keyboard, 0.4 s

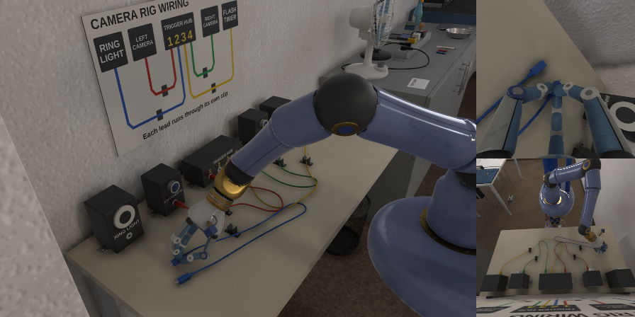R -165 641 590, -60 70 -38, -76 -36 54, 5, tips 0 -12 144, 4 2 140, -11 9 145. Base. Camera 1456, -2 54 84, 100 5 0

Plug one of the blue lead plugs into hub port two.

> r9 x5 middle -1 -1 0
